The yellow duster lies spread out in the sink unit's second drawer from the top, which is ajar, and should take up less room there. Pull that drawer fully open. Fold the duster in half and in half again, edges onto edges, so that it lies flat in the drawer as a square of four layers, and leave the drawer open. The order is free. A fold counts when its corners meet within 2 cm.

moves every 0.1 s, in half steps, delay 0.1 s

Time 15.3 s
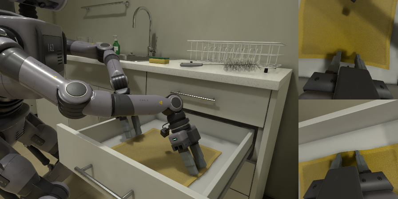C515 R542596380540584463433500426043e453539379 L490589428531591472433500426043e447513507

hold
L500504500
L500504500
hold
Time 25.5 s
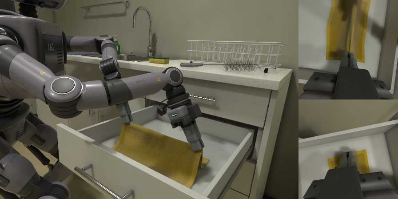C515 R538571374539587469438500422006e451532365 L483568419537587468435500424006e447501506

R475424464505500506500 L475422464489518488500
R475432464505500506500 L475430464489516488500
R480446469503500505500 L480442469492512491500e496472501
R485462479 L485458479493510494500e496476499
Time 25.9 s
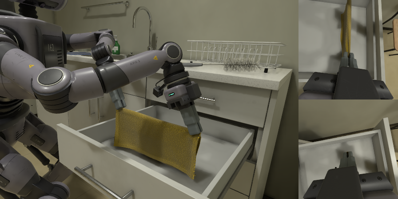C515 R533556367536589472438500422004e450527359 L478552412540581457427500432006e447494507

R493480490 L491482489
hold
hold
L500500500
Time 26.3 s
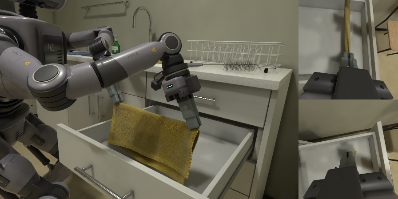C515 R532553366536589472438500422004e450526358 L477550411540580455425500434006e446493506

R502500501502500501500
hold
R500500500500500500500
hold
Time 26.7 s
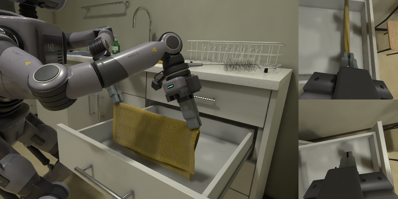C515 R533553366536589472438501422004e450526358 L477550411540580455425500434006e446493506

hold
hold
hold
hold
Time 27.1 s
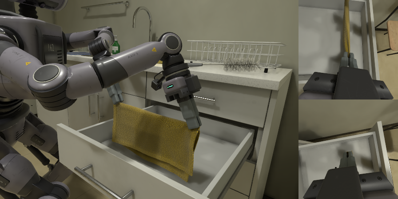C515 R533553366536589472438500422004e450526358 L477550411540580455425500434006e446493506

hold
hold
hold
hold
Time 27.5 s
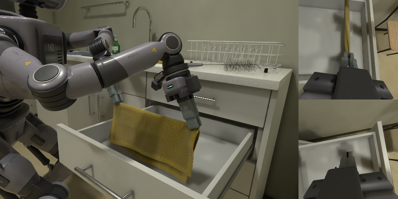C515 R533553366536589472438500422004e450526358 L477550411540580455425500434006e446493507

hold
hold
hold
hold
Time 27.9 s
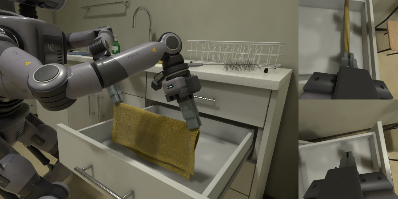C515 R533553366536589472438500422004e450526358 L477550411540580455425500434006e446493507

hold
hold
hold
hold
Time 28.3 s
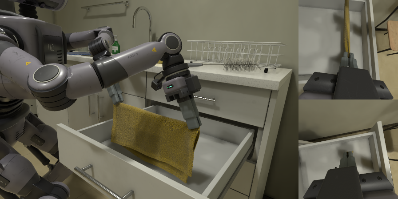C515 R533553366536589472438500422004e450526358 L477550411540580455425500434006e446493506

hold
hold
hold
hold
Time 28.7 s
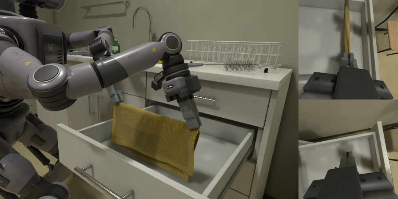C515 R533553366536589472438500422004e450526358 L477550411540580455425500434006e446493506

hold
hold
hold
hold
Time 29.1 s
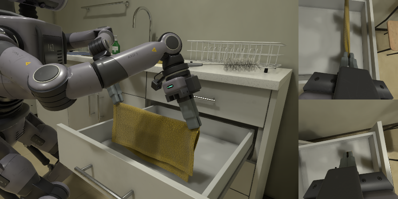C515 R533553366536589472438500422004e450526358 L477550411540580455425500434006e446493506

hold
hold
hold
hold
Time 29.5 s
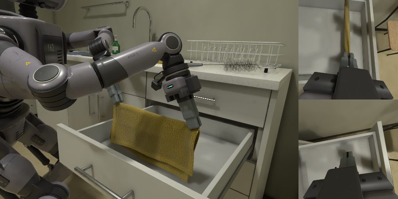C515 R533553366536589472438500422004e450526358 L477550411540580455425500434006e446493506

hold
hold
hold
hold
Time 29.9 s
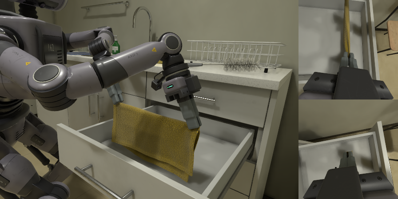C515 R533553366536589472438500422004e450526358 L477550411540580455425500434006e446493506

hold
hold
hold
hold
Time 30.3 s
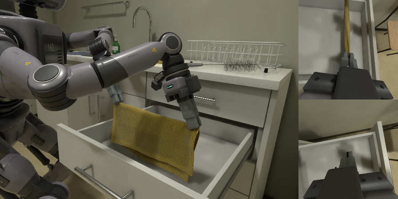C515 R533553366536589472438500422004e450526358 L477550411540580455425500434006e446493506

hold
hold
hold
hold
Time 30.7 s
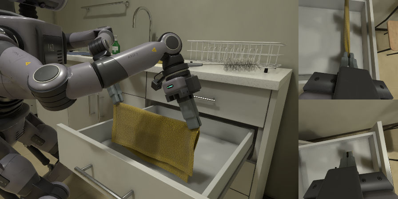C515 R533553366536589472438500422004e450526358 L477550411540580455425500434006e446493506

hold
hold
R503504503 L503502503502500501500
R517516522497498497500 L517518522507492504500
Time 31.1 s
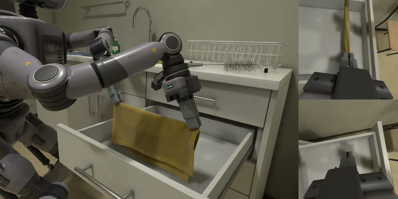C515 R533554366536589472438501422004e450526358 L477550411540580455425500434006e446493506

R533532543494494492500 L533538543514484508500
R541544558492492491500 L542548556519480512500
R541548558493490490500 L542550556521480513500
R542550556491490487500 L540554556520484510500
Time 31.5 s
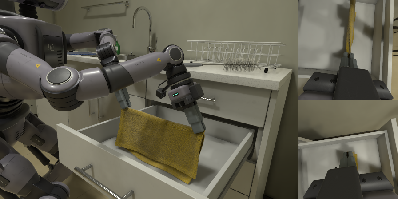C515 R542564378543585469443500418004e453529366 L486561422538589474436505424006e447496506

R539554553491490487500 L539558553517490507500
R539556553492488485500 L539562553515494506500e501526502
R539560551494488486500e507516542 L539564553513496506500
R537560551494488486500 L538562549513496506500
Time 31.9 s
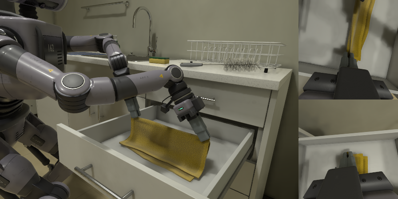C515 R549575388553579469449500414004e455533376 L494572432535592483438509422006e447502506

R537558551492488485500 L537562551515494506500
R537562551492488485500 L536566548515494506500
R538558549494488486500 L536564548515496506500
R531548543495490488500 L527550541511496505500
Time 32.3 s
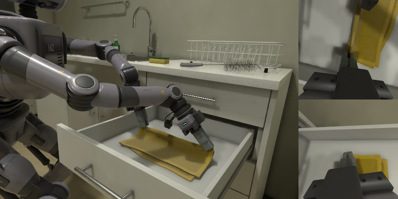C515 R557588398563571469456500410004e456536390 L502586443531595494441515421006e447512504

R524536532495492490500 L520538531510496503500
R514520517 L511522518
hold
hold
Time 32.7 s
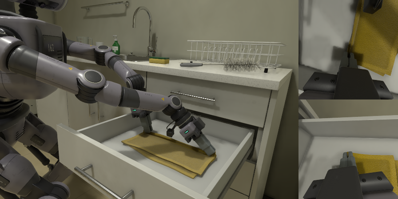C515 R560593403567568470459500409004e457534401 L505591447530595499442517421006e446516502

L500500500
hold
R500500500500500500521 L500500500500500500519
hold
hold
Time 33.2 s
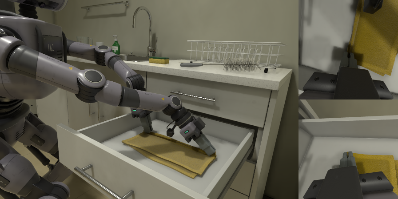C515 R560593403567568470459500409004e457534401 L505591447530595498442517421006e446516502

hold
hold
hold
hold
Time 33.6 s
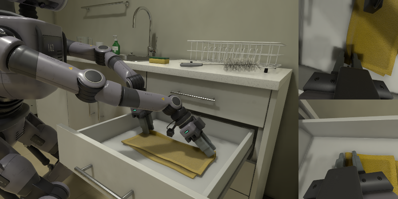C515 R560593403567568470459500409025e457534401 L505591447530595499442517420025e446516502

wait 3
R500498500 L500496500
R494480500 L499480498
R485462500 L495462494
R477458485503506505500 L485456481494502498500
R469466470507512512500 L471462464488504499500e505466518
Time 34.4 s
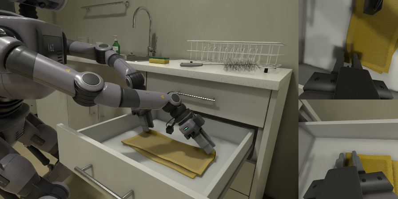C515 R558587403567568470459500409025e456536391 L504586446530595498442517421025e447512504

R465478454510518515500 L460476451482504497500
R464494444511520518500 L452492442480504496500
R465506442511522520500 L451502440478504496500
R466510446509520517500 L456506445480504496500
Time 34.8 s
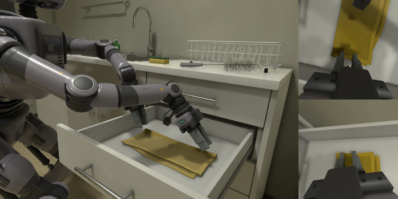C515 R551584392554578467447501415025e455536382 L495582435532593485439508421025e447509506

R473510459509516513500 L465508456484504497500
R482508470505512510500 L476508470488504499500
R490504485 L486504483
hold
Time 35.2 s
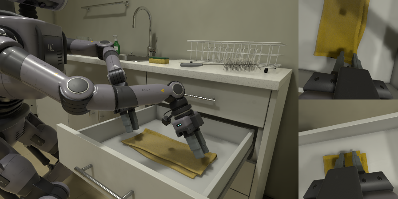C515 R545585384543584466438500422025e455536379 L488583427533591474437500422025e447510506

hold
hold
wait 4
R502500501
hold
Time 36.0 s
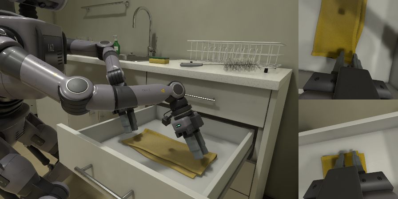C515 R545585384543584466438500422025e455536379 L488583426533591474437500422025e447510506

hold
hold
R499520498 L501522496
R497538495 L504542495e494522484
R497540495502502501500 L502542494
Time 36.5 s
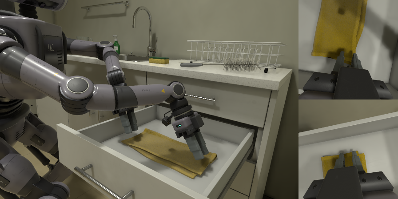C515 R545589383543584466438500422025e454537380 L488588426533591474437500422025e447513505

R499528498 L503528497
R500522500 L501522498
R500516500 L500516500
R500508500
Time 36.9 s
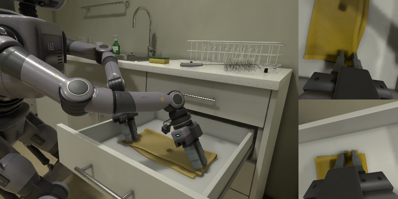C515 R545594383542584466437500422025e454538382 L488592425533591474437500422025e446516503

L500504500
hold
R500502500
hold
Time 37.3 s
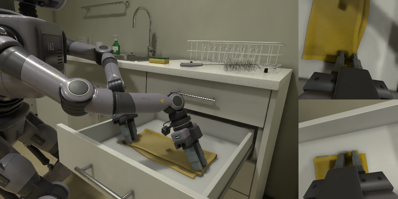C515 R545595383542584466437500422025e454538382 L488593425533591474437500422025e446516503

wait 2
R500502500500500500490 L500502500500500500490
R500502500500500500490 L500502500500500500490
R500502500500500500490 L500502500500500500490
R500502500500500500490
R500502500500500500492 L500502500500500500490
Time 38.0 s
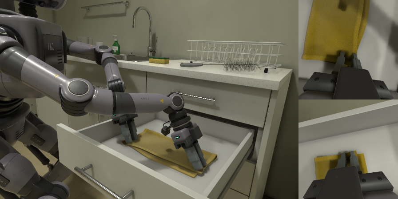C515 R545595383542584466437500422014e454538382 L488593425533591474437500422015e446516503

R500502500500500500493 L500502500499498502492
L500502500499498502492
L500502500500500500492
hold
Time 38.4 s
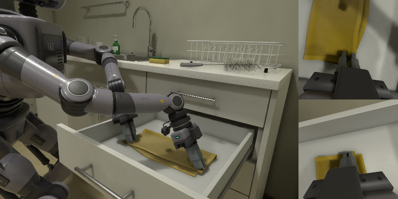C515 R545595383543584466437500422005e454538382 L488593425533591473438500422006e446516503

L501502502500500500495
hold
hold
hold
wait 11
